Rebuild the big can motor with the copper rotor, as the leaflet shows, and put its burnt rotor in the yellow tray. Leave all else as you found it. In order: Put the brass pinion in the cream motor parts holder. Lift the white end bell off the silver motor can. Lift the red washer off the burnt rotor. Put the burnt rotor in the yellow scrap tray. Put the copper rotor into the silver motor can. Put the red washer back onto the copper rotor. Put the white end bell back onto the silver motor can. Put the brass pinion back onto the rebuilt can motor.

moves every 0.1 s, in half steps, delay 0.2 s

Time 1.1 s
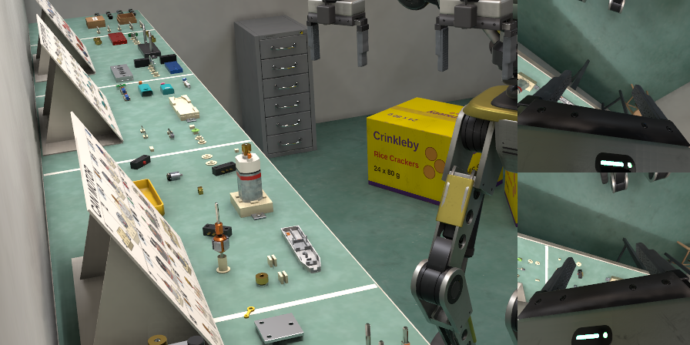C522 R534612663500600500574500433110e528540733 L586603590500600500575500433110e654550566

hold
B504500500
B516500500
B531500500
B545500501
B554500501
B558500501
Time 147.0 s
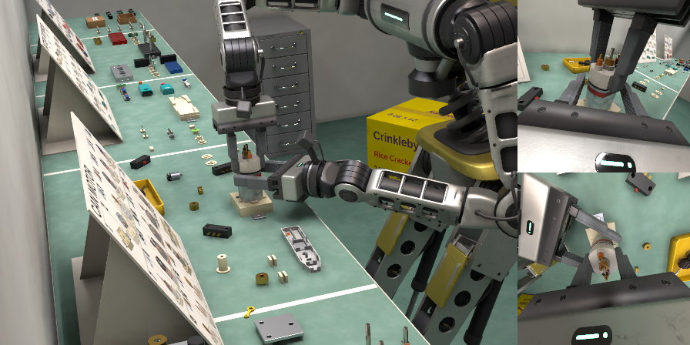C522 R485646607500600500404500473039e483572676 L483648609410503544544500590065e600655561

R501516497
R501514497
R499512498
R499510498
R500506500
R500504500
hold
hold
R500504500500500500509
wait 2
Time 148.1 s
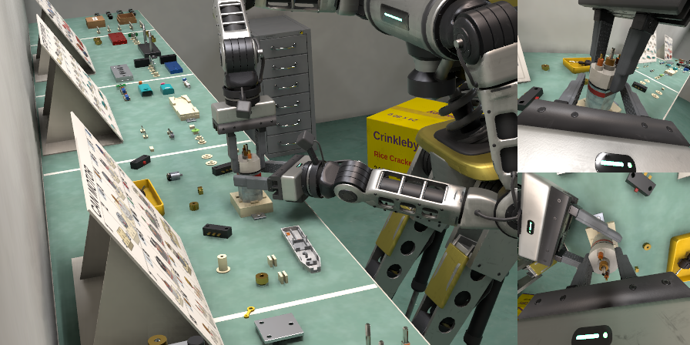C522 R485646607500600500404500473039e483572676 L483648609410503544544500590065e600655561

R500504500500500500509
R499502498
R499500498500500500509
hold
R500498500
hold
R498496501
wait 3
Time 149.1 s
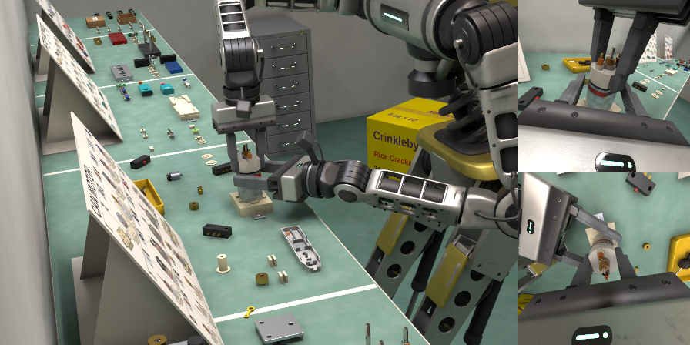C522 R485646607500600500404500472040e483572677 L483648608410503544544500590065e600655561

R500500500500500500490
hold
R500504500
R500506500
R500508500
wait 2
R502506499
R500504500
R500502500
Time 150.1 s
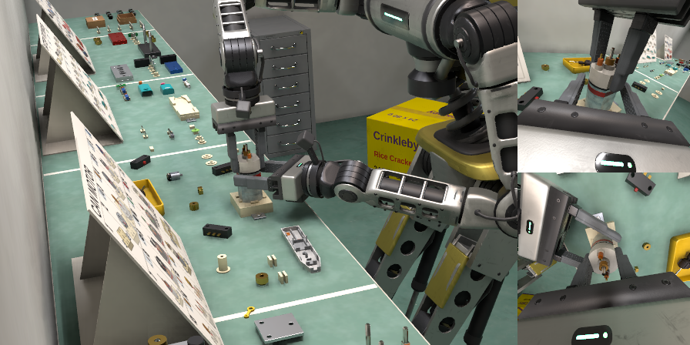C522 R485646607500600500404500473039e483572677 L483648609410503544544500590065e600655561

hold
hold
R500502500500500500514
R500502500500500500510
hold
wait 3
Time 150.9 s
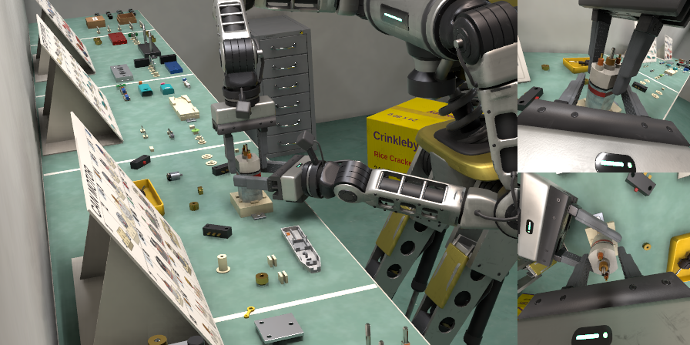C522 R485646607500600500404500473049e483572677 L483648608410503544544500590065e600655561

R502494499e502490499
R502486499
R502474499
R502462499
R502450499
R496444501
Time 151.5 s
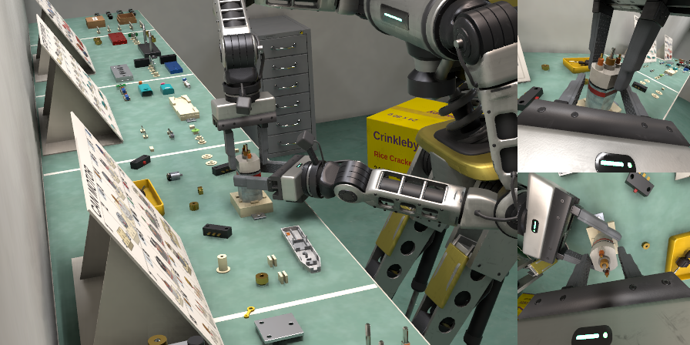C522 R485643607500600500404500473049e483570677 L483648609410503544544500590065e600655561

R478444503
R456450505500502500494
R435472507
R422496508500500500489
R420516509
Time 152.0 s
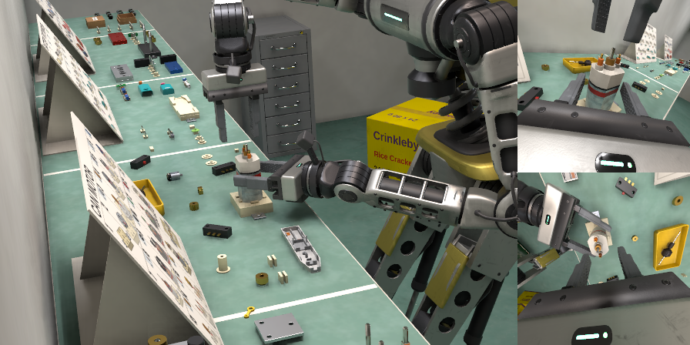C522 R481629607500600500404500473048e485564679 L483648609410503544544500590065e600655561

R426526508500500500494
R439542506
R453560502500500500497
R472574501
R491582501e497534492
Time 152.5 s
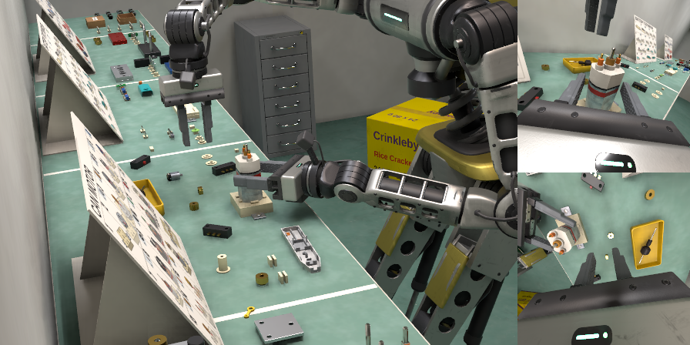C522 R461633609501600500404500473031e483570677 L483648609410503544544500590065e600655561

R501584502 Le499496496
R502580499
R500566500
R498550501
R498532501
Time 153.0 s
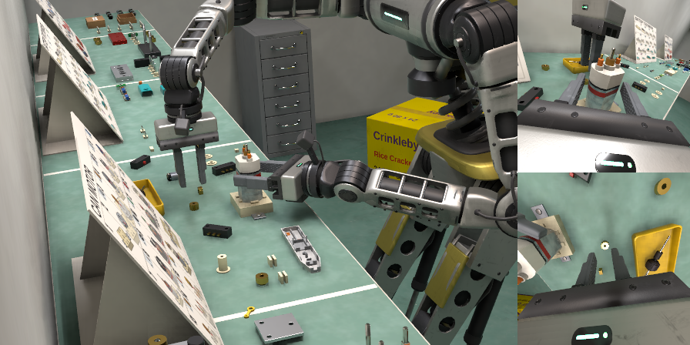C522 R458655609501600500404501473028e483580674 L483648608410503544544500590065e600654561

R498522501
R498514501
R500510500
R500506500
R501504502
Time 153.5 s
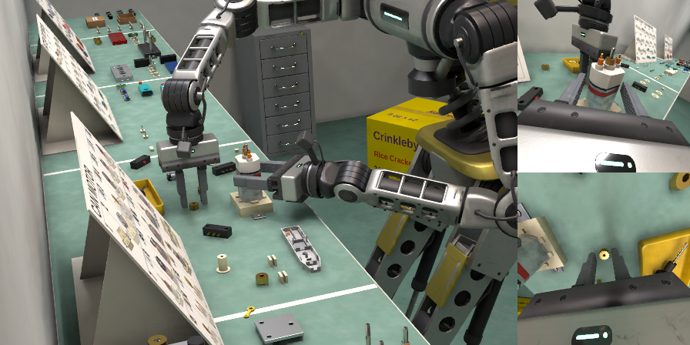C522 R457664610500600500404500473028e483585673 L483648609410503544544500590065e600654561

hold
hold
hold
R498500497500500500494
R497502495500500500472
hold
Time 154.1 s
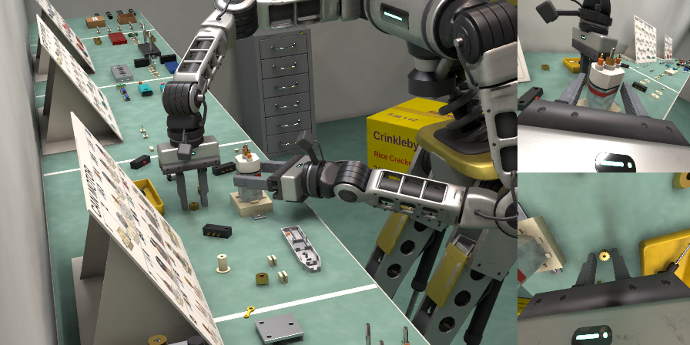C522 R457665610500600500404500473028e483586673 L483648609410503544544500590065e600654561

hold
hold
R501494497
R501486497
R502472499
R500460500
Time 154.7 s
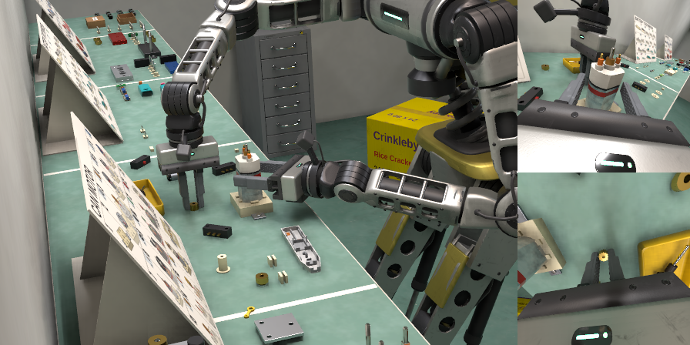C522 R457664609500600500404500473016e483586672 L483648609410503544544500590065e600654561

R500446500
R500438500
R500428500
R499422503
R501420502
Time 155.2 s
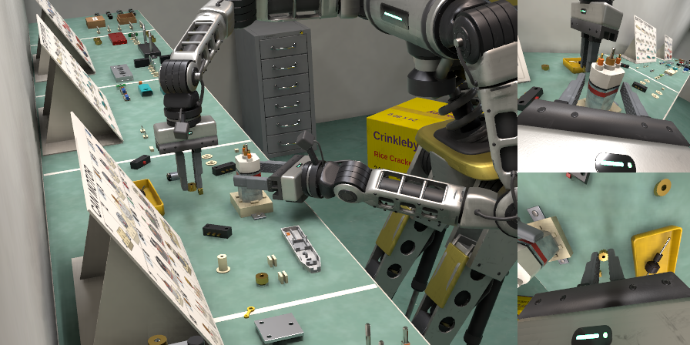C522 R457652609500600500404500473016e483579674 L483648609410503544544500590065e600654561

R509424499
R526432495
R546442494
R563458494
R573474495
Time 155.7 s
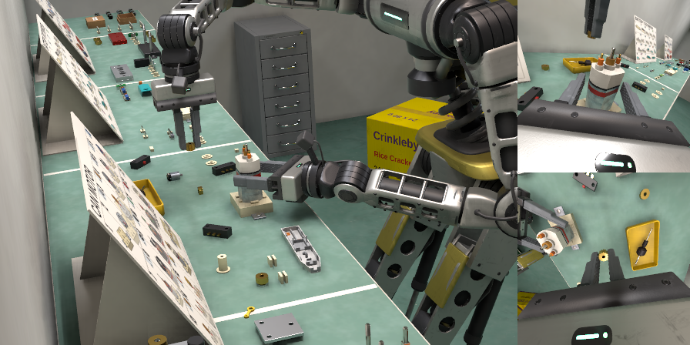C522 R460632609500600500404500473016e484569677 L483648609410503544544500590065e600654561

R576486496
R574496497
R561510498e503488501
R543520500
R523524499
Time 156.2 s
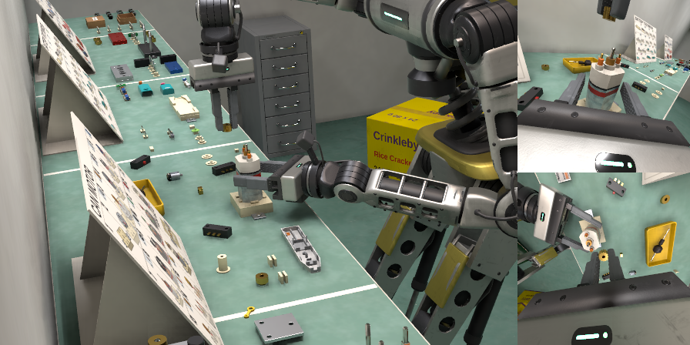C522 R479625608500600500404500473016e485563679 L483648609410503544544500590065e600654561

R509522499
R502516499
R502512499
R499508498
R499504498
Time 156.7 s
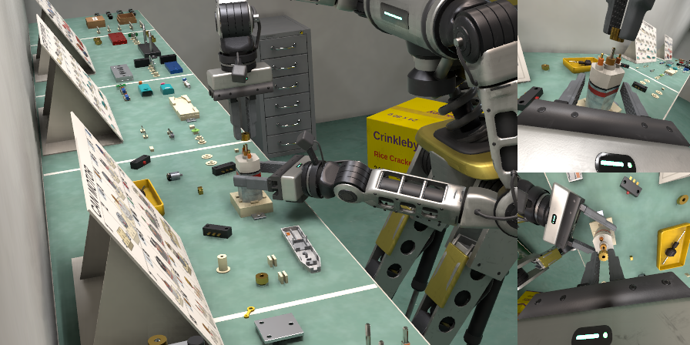C522 R485630608500600500404500473016e485564679 L483648609410503544544500590065e600654561

R499502498
R500502500
hold
hold
hold
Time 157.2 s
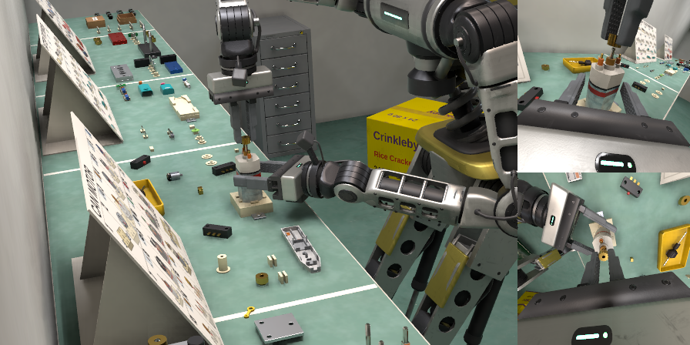C522 R485632607500600500404500473016e484564678 L483648609410503544544500590065e600654561

R502502499
hold
R502504499
hold
R498504501
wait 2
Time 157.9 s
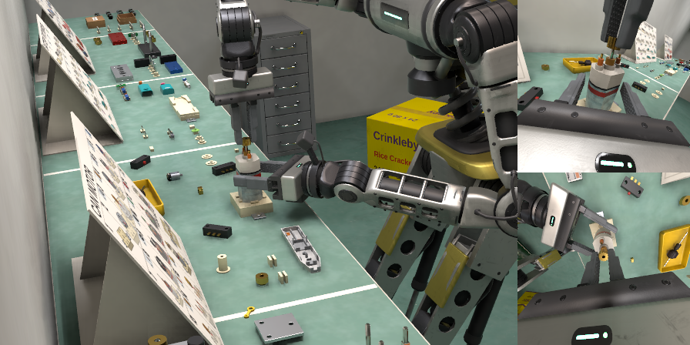C522 R485632607500600500404500473016e484565678 L483648609410503544544500590065e600654561

hold
R500502500
R500506500
R500508500
R500508500
R500508500
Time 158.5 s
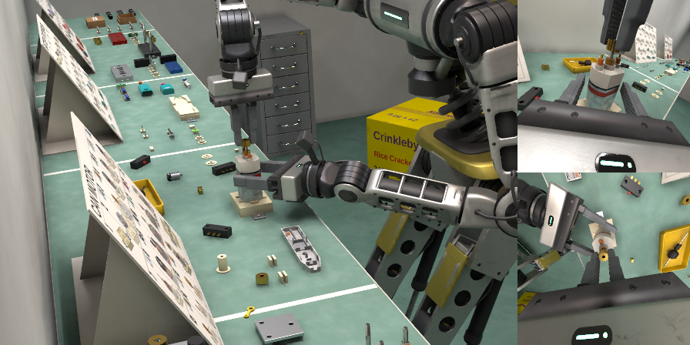C522 R485633607500600500404500473016e484565678 L483648609410503544544500590065e600654561

R500508500
R500508500
R500506500
hold
hold
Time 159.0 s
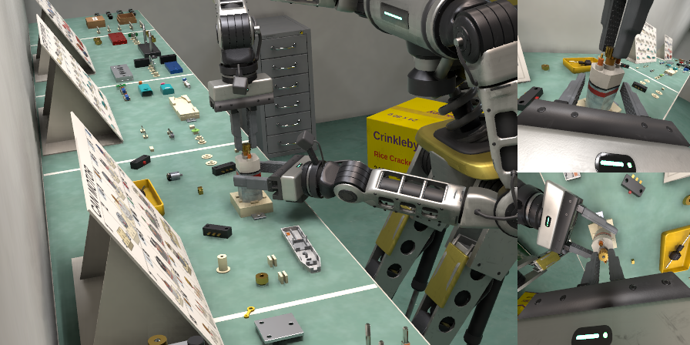C522 R485636607500600500404500473016e484566678 L483648609410503544544500590065e600654561

R500504500
hold
R500506500
hold
R501508502
R501510502
hold
hold
R501508502
R499506503
R501502502
R501500502500500500516
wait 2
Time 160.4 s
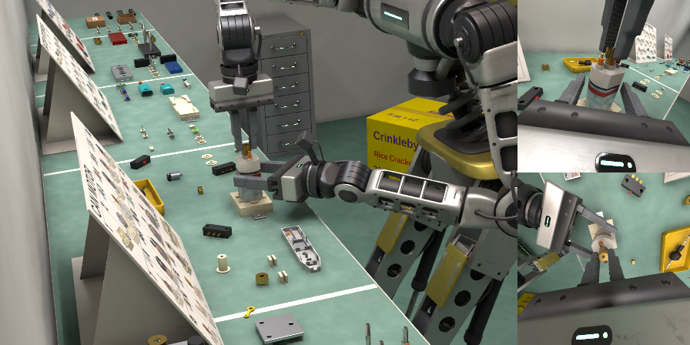C522 R485636607500600500404500473019e484566678 L483648608410503544544500590065e600654561

R500498500
hold
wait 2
R499494498 L507500496
R501486497 L516496492
R502472499 L529494486
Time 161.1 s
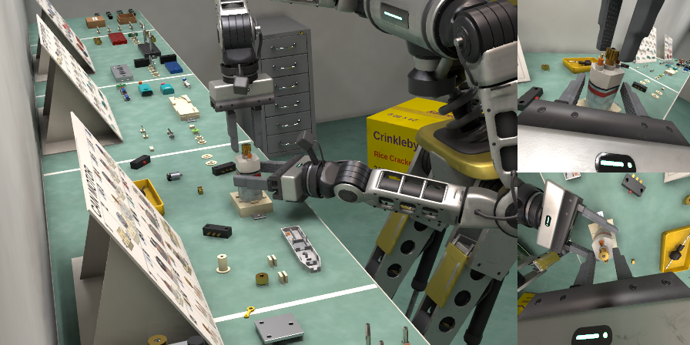C522 R485635608500600500404500473032e484566678 L483648608410503544544500590065e600654561

R501460502500500500514 L538492482
R499448503 L550490474
R499442506500500500529 L558486469500500500511
R500442519 L555476459
R505446533502500499525 L547464452500500500514
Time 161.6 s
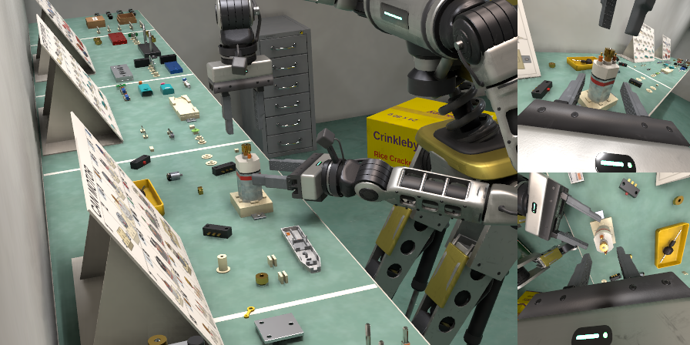C522 R485627608500600500404500473046e485562679 L491647604410503544544500590065e608651556

R511452546 L534454446
R512458552500500500512 L526450445500500500515
R512466547 L524448446
R511476538 L524450449500500500505
R509484528 L519458456
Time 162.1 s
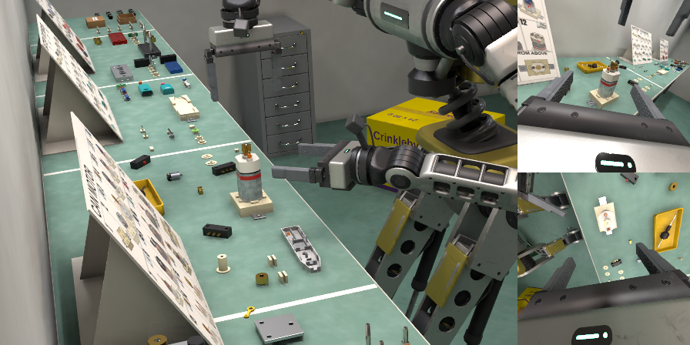C522 R487612618500600499404500473110e487556689 L504635590410504544544500590105e620640542

R505490518e508490516 L513468465
R503494512 L508476476e506466470
R503496508 L505482482
R502498506 L502490489
L502494492
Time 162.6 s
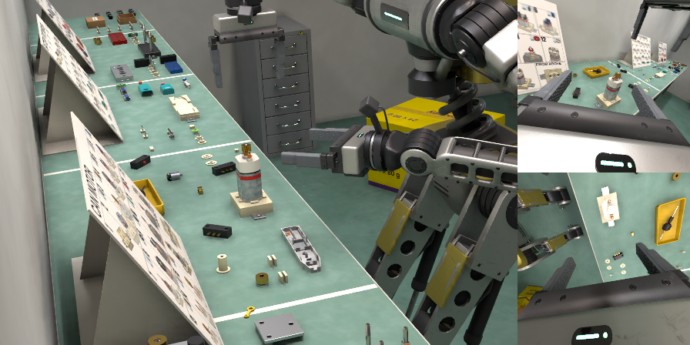C522 R489608624500600500404500473110e489554696 L508626580411504545545500589110e624628530

hold
hold
hold
hold
hold
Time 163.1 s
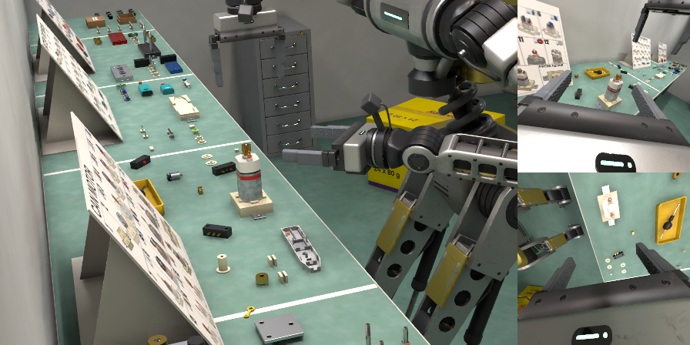C522 R489608625500600500404500473110e489553697 L508624579410504544544500590110e625625527

hold
hold
hold
hold
hold
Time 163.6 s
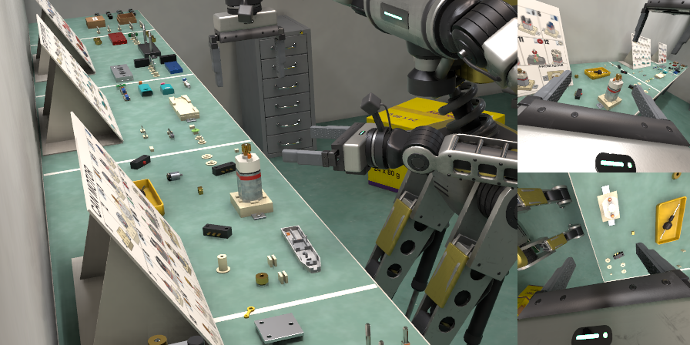C522 R489608625500600500404500473110e489553697 L508624579410504544544500590110e625625528

done
